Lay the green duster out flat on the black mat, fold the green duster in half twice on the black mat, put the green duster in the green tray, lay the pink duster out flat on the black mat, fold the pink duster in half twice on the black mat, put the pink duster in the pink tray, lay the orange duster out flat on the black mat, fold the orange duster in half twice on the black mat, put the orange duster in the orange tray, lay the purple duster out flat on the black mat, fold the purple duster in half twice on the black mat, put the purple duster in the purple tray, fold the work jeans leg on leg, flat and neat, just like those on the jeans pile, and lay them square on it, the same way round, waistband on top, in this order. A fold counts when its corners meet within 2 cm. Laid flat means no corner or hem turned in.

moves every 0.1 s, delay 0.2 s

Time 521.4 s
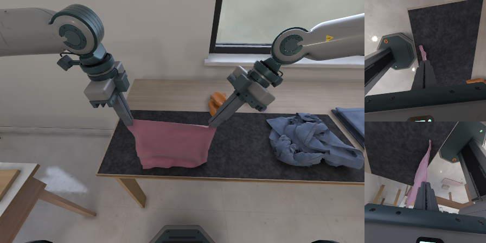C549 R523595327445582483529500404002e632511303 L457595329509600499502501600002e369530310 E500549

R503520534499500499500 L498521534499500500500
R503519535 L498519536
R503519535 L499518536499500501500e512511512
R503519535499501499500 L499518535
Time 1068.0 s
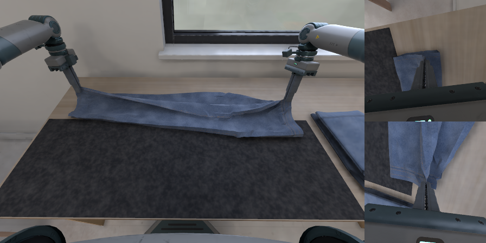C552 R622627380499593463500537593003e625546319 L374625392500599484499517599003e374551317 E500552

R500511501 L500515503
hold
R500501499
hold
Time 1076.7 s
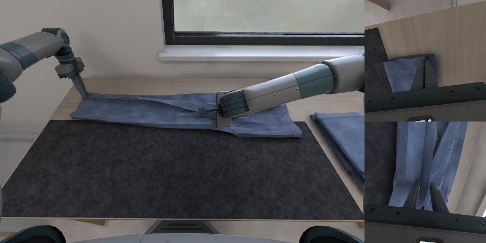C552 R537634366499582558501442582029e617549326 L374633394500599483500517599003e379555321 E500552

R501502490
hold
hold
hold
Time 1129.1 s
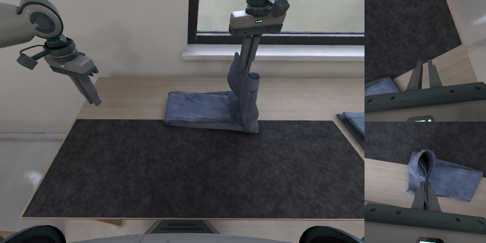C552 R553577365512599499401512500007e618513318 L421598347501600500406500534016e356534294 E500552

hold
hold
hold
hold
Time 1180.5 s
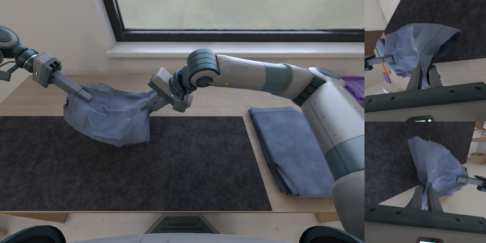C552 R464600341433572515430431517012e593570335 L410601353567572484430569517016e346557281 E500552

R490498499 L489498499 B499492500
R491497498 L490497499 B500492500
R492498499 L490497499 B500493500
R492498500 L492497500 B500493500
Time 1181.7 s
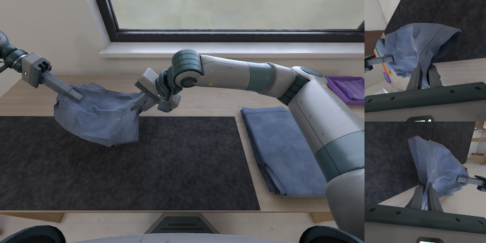C552 R456601341433572515430431517012e585571337 L402601353567572484430569517016e345557279 E500552

R499498499 L498498499
hold
hold
hold
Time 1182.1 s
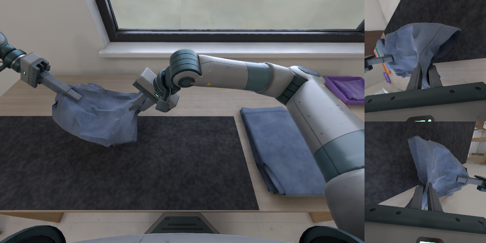C552 R455600341433572516430431517012e584571337 L401601353567572484430569517016e345557279 E500552

R501498499 L500498499
hold
hold
R501498498500500500500
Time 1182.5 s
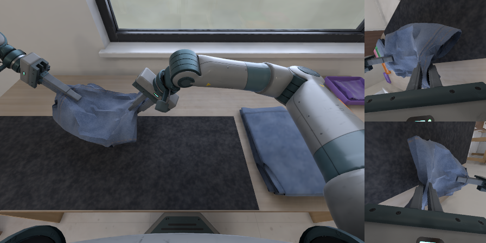C552 R455600341433572516430431517012e584571337 L400601353567572484430569517016e345557279 E500552

hold
L501498499500500500500
R502498499
hold
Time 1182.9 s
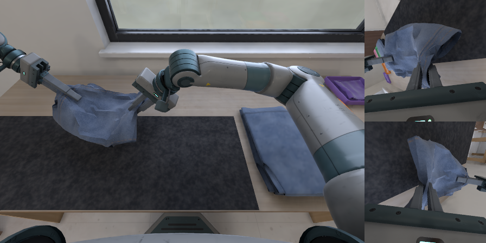C552 R455600341433572515429431516012e583571337 L400602353567572484430569517016e345557279 E500552

R502498499
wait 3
E494499
E477495
E450488
E418480
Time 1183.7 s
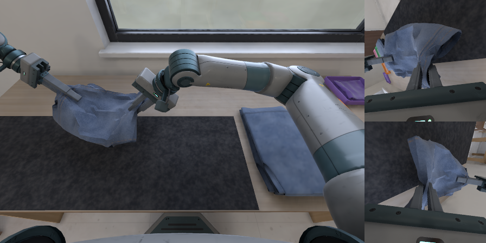C552 R453601341433573515429431515012e582571338 L399602352567572485430569516016e344557277 E499551

E388473
E365467
E349464
E343462
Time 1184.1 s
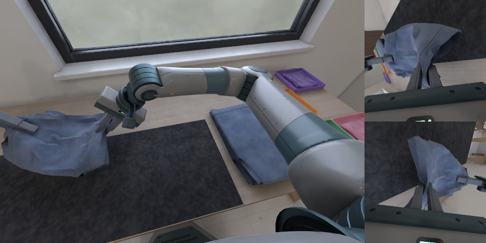C547 R417602316432573490428431490012e539573359 L363603307568572510428569490016e337559218 E479546

E346463
E358466
E379471
E408477
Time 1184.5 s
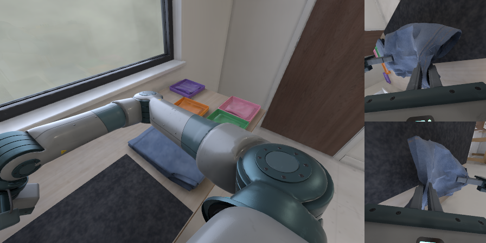C537 R382606244453573450450431447012e450576353 L344607203548572550450569448016e379562118 E441537

E442486
hold
hold
hold
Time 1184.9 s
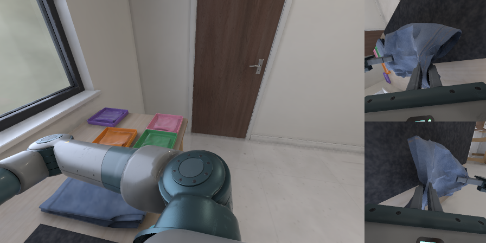C532 R384608197475573436474431432012e407578324 L365609145525572564473569433016e430564079 E418532

hold
hold
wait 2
E507501
E525504
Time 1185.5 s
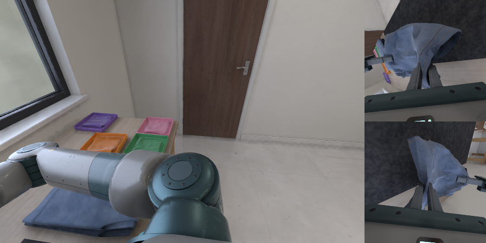C532 R385608194477573435475431432012e404578322 L367609142524572565475569432016e433565078 E417532

E551509
E580514
E607519
E630523
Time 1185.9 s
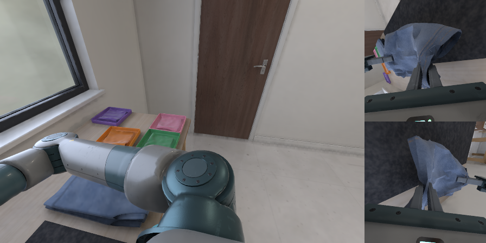C534 R381607215466573440464431437012e423578337 L354609167535572560463569438016e408564092 E427533

E649526
E663528
E671530
E672530
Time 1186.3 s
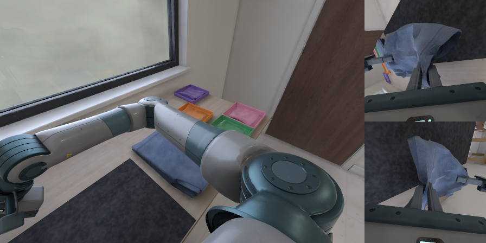C540 R396605287438573471434431469012e500575363 L346606262563572529434569470016e348561170 E462539

E666529
E655527
E638524
E616520
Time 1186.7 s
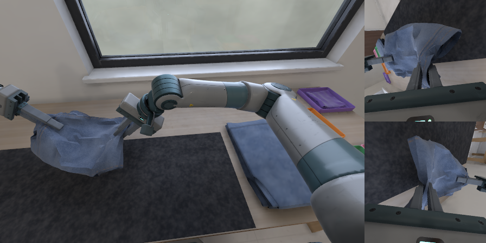C547 R462602343434573520431431521012e590572331 L408603358566572480431569521016e348559288 E504547

E590516
E560511
hold
hold
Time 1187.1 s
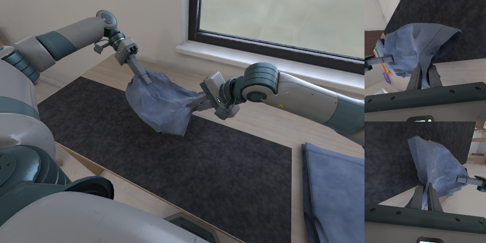C552 R514601350449573546446431548012e625571284 L472602386551572454447569549016e388557348 E529551

hold
hold
hold
hold
hold
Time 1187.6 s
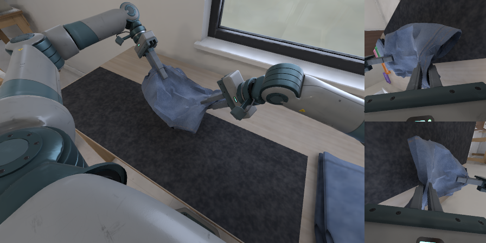C552 R520600349451573548448431551012e627571278 L479602387549572451449569551016e393557354 E532552

B500500499
B500500494
B500500486
B500500478
L501497498 B500500470
B500500463
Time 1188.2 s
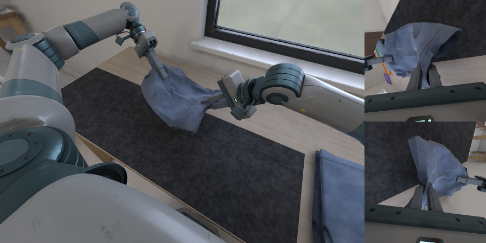C552 R520600349451573548448431551012e628571278 L480602387549572451449569551016e394557354 E532552

B500500456
B500501450
B500501444
B500500438
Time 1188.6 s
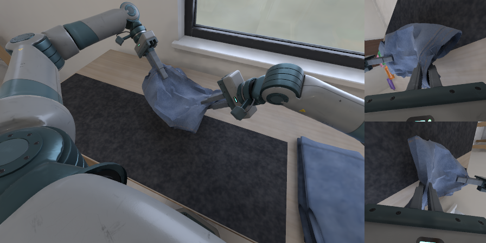C552 R520600349451572548448431551012e627571278 L479601387549572451449569551016e393557354 E532552

B500500432
B500501428
B500501425
B500500422
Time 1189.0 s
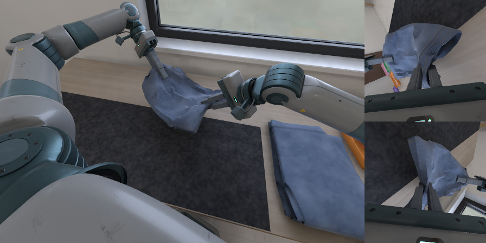C552 R520600349451572548448431551012e627571278 L480601387549572451449569551016e393557354 E532552

B499500419
B499501417
B500501416
B500501416
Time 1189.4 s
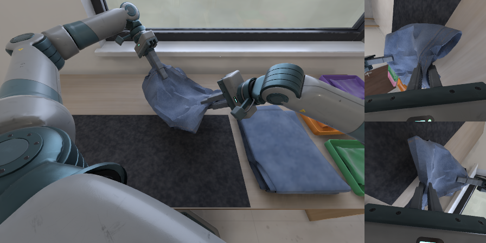C552 R520600349451572548448431551012e627571278 L479601387549572451449569551015e393557353 E532552

B500500417
B500500418
B500501421
B500501424
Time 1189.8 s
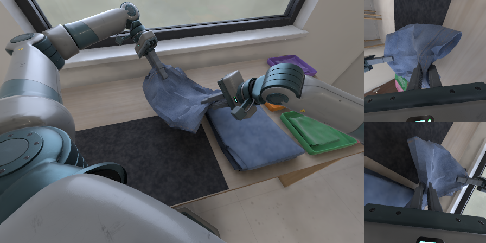C552 R520600349451572548448431551012e627571278 L479602387549572451449569551015e393557353 E532552

B500500427
B500500431
B500501436
B500501441
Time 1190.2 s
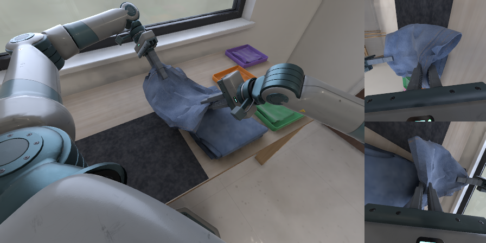C552 R519600349451572548448431551012e627571278 L479601387549572451449569551015e393557353 E532552

B500500447
B500500454
B500500461
B500500468
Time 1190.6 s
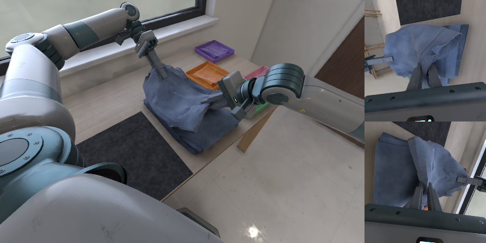C552 R519600349451572548448431551012e627571278 L479601387549572451449569551015e393557354 E532552

B500500475
B500501483
B500500491
hold
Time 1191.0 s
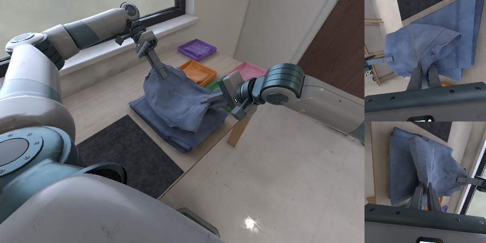C552 R519600349450572548448431551012e627571278 L479601387549572451449569551015e393557354 E532552

hold
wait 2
R498499496500500500500 L497497496500500500500
R494499493 L493497494
R490499489 L489496490
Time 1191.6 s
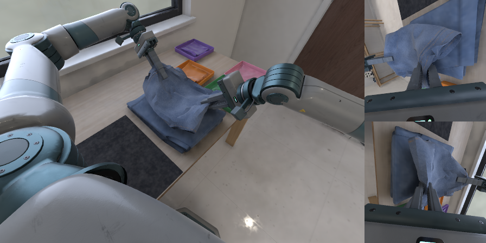C552 R519600349451572548448431551012e627571278 L479601387549572451449569551015e393557353 E532552

R486498486 L486496488
R485498484 L484496486500499500500
R484499484 L483497486
R485500484500500501500 L483498485
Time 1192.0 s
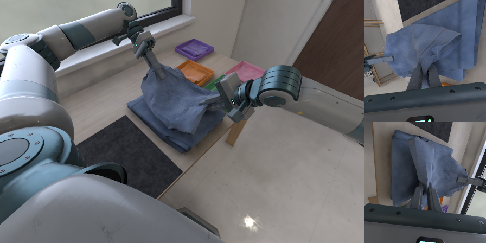C552 R516601346451572548448431550012e625571280 L476601385549572452448569550015e389556350 E532552

R486500484 L483498484500500499500
R486500484 L484499484
R485500483500499501500 L484500483
R485500483 L483501483500500499500
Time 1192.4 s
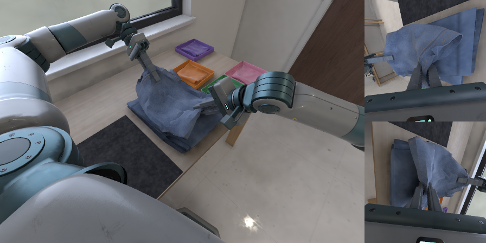C552 R511601342450572548448431550012e623573282 L471601380550572452448569550015e383556346 E532552

R486502484 L483503483
R488505486501500502500 L484506487499500498500
R491509489 L488509491
R495510492501500502500 L492510495498501498500
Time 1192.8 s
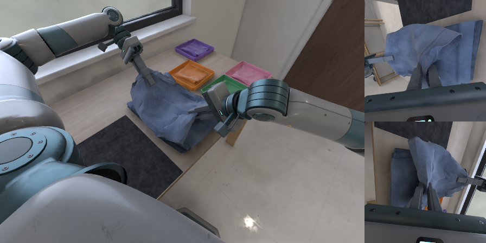C552 R507602337449572548448430549012e621575283 L466602375551572452448570549015e377555341 E532552

R498508495501500502500 L496509497
hold
R500502497
hold
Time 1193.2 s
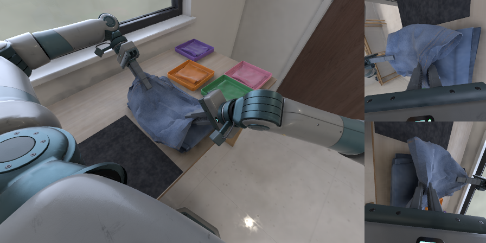C552 R505605335448570549449429548012e621579282 L463606374552570451450572548015e376556340 E532552

hold
hold
hold
hold
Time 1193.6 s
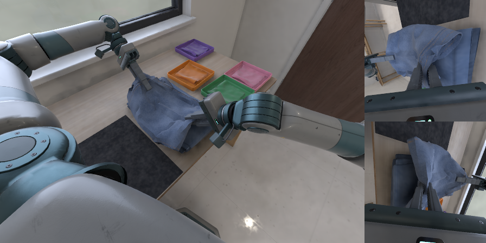C552 R505606335448570549449429548012e621579282 L463606374552570451449572548015e376556340 E532552

R501498498 L501498498
R502498497 L502498498
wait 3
R501501499 L501500500
R502503500501501501500 L501502502500500499500
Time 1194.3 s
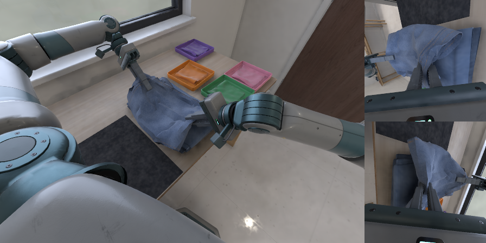C552 R505606335448570549449429548012e621579282 L464606374552570451449572548015e376556340 E532552

R504506502 L502505505499500498500
R506507503502501502500 L503507506
R508507505502500503500 L504507507498501498500
R509508505502500503500 L505507508498501497500
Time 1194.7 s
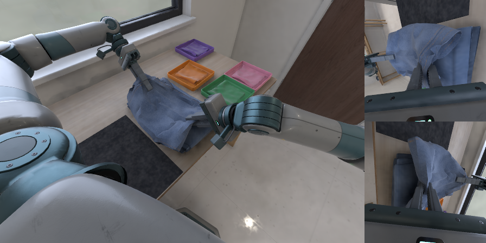C552 R506607336448569550450428548012e622581280 L464608375553569450450573547015e378557341 E532552

R510507505502500503500 L507507508
R510506505503501502500 L508507508499500497500
R511506505503501502500 L508507509499500497500
R511506506503501503500 L508506509498500497500
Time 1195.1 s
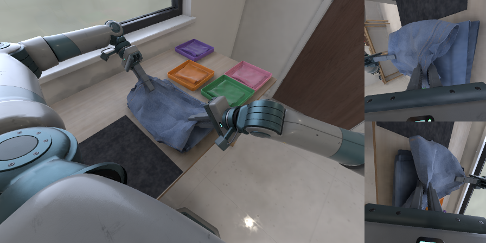C552 R509610338446567551452425546012e624585276 L466611378554566448452575546015e381559344 E532552

R512506506502500503500 L509505510498500497500
R512505506502500503500 L509505510498500497500
R511504505 L508503508
R508503504502501502500 L506502506499499498500e509501507
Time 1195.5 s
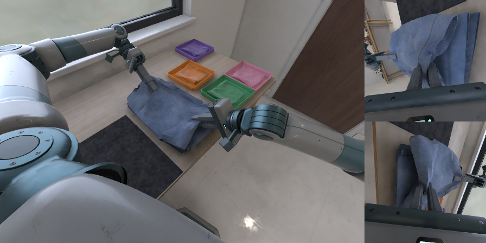C552 R512612340444564553454423544012e627588272 L469613381556563446455578544015e385561347 E532552

R506501502 L503500504
hold
hold
hold
